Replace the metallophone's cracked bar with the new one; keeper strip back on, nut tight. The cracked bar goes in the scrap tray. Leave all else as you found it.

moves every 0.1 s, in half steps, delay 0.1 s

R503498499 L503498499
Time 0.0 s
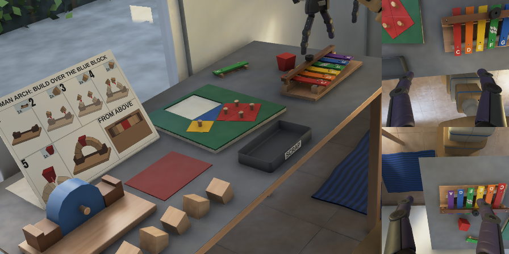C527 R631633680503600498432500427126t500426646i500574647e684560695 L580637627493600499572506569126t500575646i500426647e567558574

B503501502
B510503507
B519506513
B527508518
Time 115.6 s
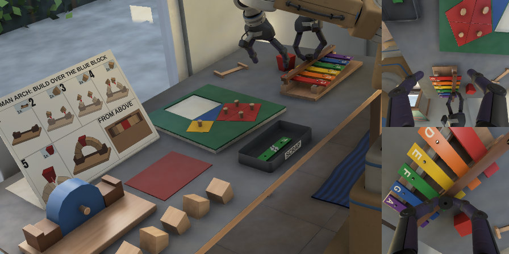C527 R582665678501600497400501503021t500481645i500519646e630577700 L542645616525595516429507570089t500553646i500447647e535570546

R503492497498482499500t500497500i500502500
R503492499500430500500t500496500i500503500e500480489
R503494499499398502500t500493500i500506499
R504498502500390500500t500493501i500507500
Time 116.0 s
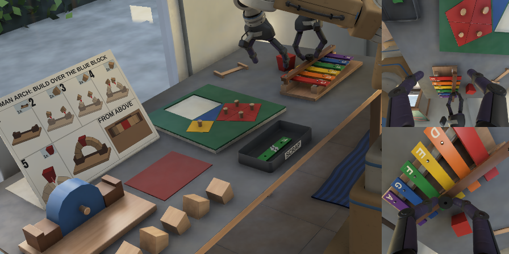C527 R582664677501600497403501477029t500477645i500523647e630575699 L542645616525595517429507570089t500553646i500447647e535570546

R501500503500388500500
R501498503500390500500e498480484
R504496502500392500500i500501500
R504498502500390500500
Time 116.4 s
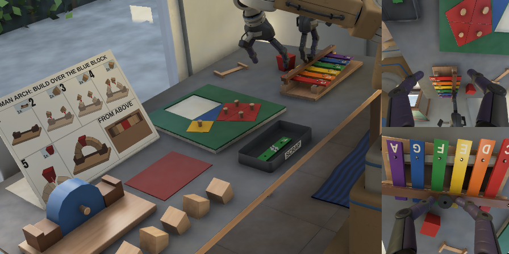C527 R583664676504600499461501408041t500471646i500529646e631569696 L542645616525595516429507570089t500553646i500447647e535570546

R502500501500388500500e499482482
R502498501500388500500
R504496500500390500500e500492491
R504498500500392500500
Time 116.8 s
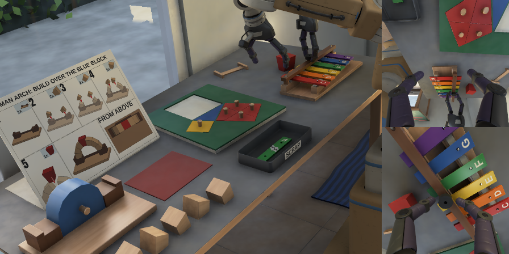C527 R585664675504600502533501406041t500471646i500529646e631566693 L542645616525595516429507570089t500553646i500447647e535570546

R502498501500390500500e498502499
R501498498498392499500e498508504
R503498499498390499500e499504502
R504496502499390502500e500500500
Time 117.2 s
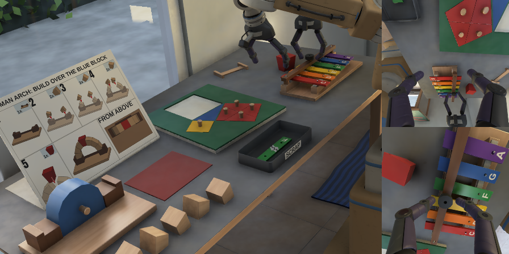C527 R586664677501600504595500470041t500471646i500529646e631566693 L542646616525595516429507570089t500553646i500447647e535570546

R504496502499388502500e500500500
R504498500500390500500e497506501
R503498499500388500500
R503498499499392502500e498502499
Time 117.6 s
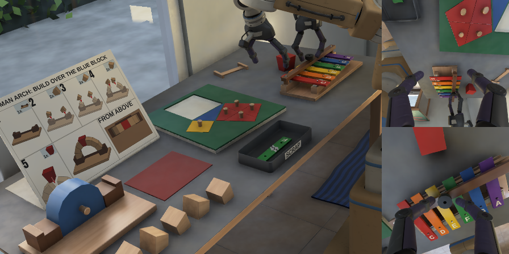C527 R587664678498600503590500543041t500471646i500529646e631566693 L542645616525595516429507570089t500553646i500447647e535570546

R505496498499392502500e499502502
R504498500500390500500e497504501
R504498502500390500500e497506501
R502498501500390500500e498504499
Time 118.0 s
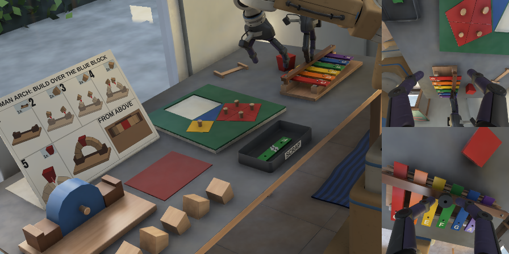C527 R586664680497600501528500596041t500471646i500529646e631565693 L542645616525595516429507570089t500553646i500447647e535570546

R502496501499392502500e498502499
R502496501499390502500
R504498502500414500500
R504498500500460500500
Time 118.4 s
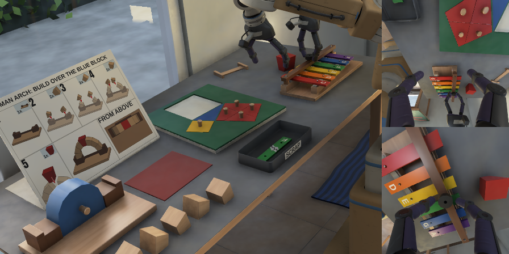C527 R584664680497600497446501584041t500471646i500529646e631564691 L542645616525595516429507570089t500553646i500447647e535570546

hold
hold
R502500501500492500500t500504500i500495500
R502502501502484501500t500505499i500492499
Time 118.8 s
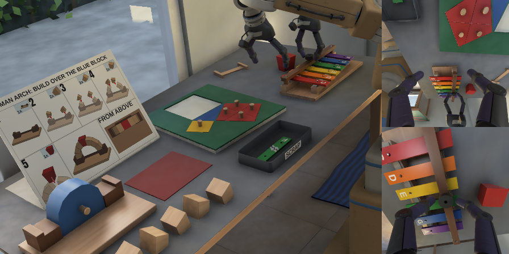C527 R584664680497600497440501580040t500472646i500528646e631564691 L542645616525595516429507570089t500553646i500447647e535570546

R502500501502488501500t500504500i500496500
Rt500504500i500496500
Rt500504501i500496501
Rt500502500i500497500
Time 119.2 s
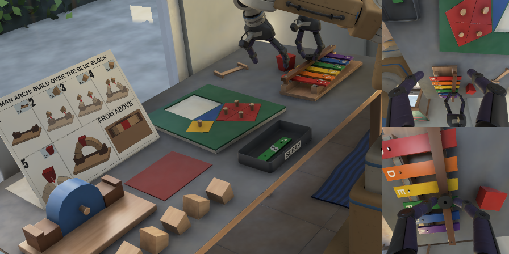C527 R583664680497600498436500577029t500477646i500523646e631563690 L542645616525595516429507570089t500553646i500447647e535570546

Rt500512496i500482494
R503498499500508500500t500519492i500473488
R503498499500546500500
R503498499500588500500
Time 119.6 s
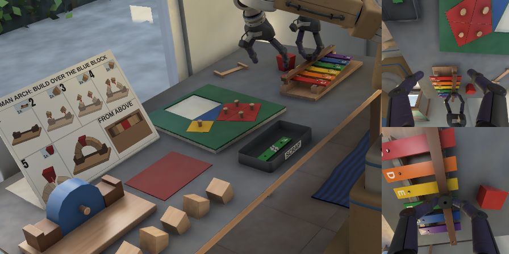C527 R584665680497600498442500581022t500480645i500519646e631564691 L542645616525595516429507570089t500553646i500447647e535570546

R503496499499608502500
R503496499499612502500t500516494i500476490
R503498499500610500500
R503498499500610500500
